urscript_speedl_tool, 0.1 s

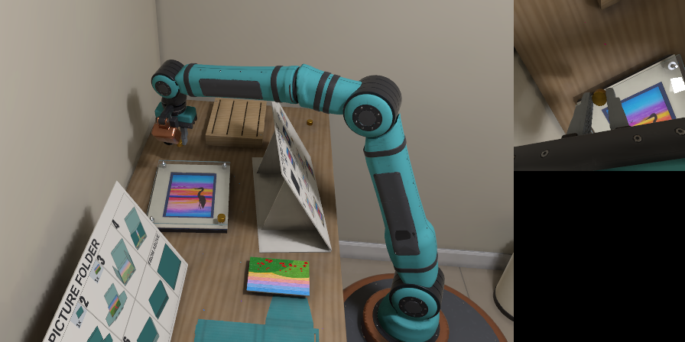R -197 893 1292, 4 99 15, 97 -1 -25, 21. Base. Camera 1001, 3 61 79, 100 -4 0

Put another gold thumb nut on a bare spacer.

speedl(in_tool([-0.034, -0.056, -0.042, 0.16, -0.03, -0.98]), a=5)
rq_move(255)
set_base([0.000, 0.000, 0.00])
